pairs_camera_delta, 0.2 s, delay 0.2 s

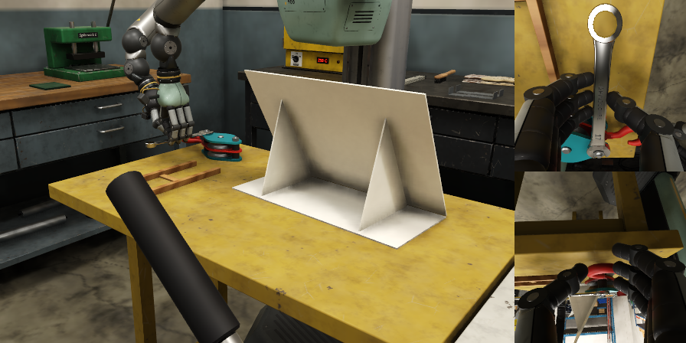R -237 -117 1478, 55 83 -14, 59 -26 76, 28, tips 0 -23 144, 23 22 146, 0 22 146, -23 22 146. L -219 -92 1326, 4 94 34, -67 -23 71, 13, tips 0 16 145, 23 -15 146, 0 -15 147, -23 -14 147. Base. Camera 1263, 0 -95 -32

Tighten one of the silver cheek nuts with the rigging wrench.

R: position x=+0 y=+0 z=+0 grip=+1 thumb thumb_x=+0 thumb_y=+0 thumb_z=+0 index index_x=+0 index_y=-1 index_z=+0 middle middle_x=+0 middle_y=+0 middle_z=+0 ring ring_x=+0 ring_y=+0 ring_z=+0 | L: position x=-3 y=-2 z=+2 rotation rx=-0.1 ry=+1.8 rz=+0.5 grip=-13 thumb thumb_x=+0 thumb_y=-11 thumb_z=-4 index index_x=+0 index_y=+7 index_z=-2 middle middle_x=+0 middle_y=+4 middle_z=-2 ring ring_x=+0 ring_y=+7 ring_z=-3 | base forward=+0 left=+0 turn_left=+0.0
